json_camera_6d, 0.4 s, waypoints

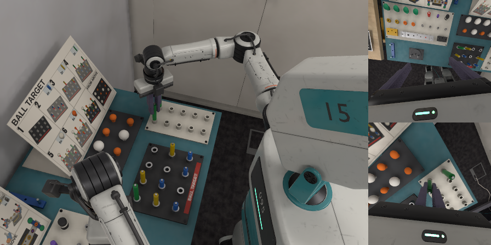R -112 -50 1302, -6 60 80, 85 -38 35, 15. L -147 237 730, -6 60 80, -4 -80 60, 128. Camera 1949, 6 -60 -80
{"right": {"position": [-0.112, -0.050, 1.302], "rotation": [-0.516, -0.701, 0.493, 0.855, -0.382, 0.352], "gripper": 0.015}, "left": {"position": [-0.147, 0.237, 0.730], "rotation": [-0.998, -0.005, -0.069, -0.037, -0.799, 0.600], "gripper": 0.128}}

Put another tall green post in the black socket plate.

{"right": {"position": [-0.108, -0.066, 1.270], "rotation": [-0.516, -0.701, 0.493, 0.855, -0.381, 0.352], "gripper": 0.000}, "left": {"position": [-0.147, 0.237, 0.730], "rotation": [-0.998, -0.005, -0.069, -0.037, -0.799, 0.600], "gripper": 0.128}}
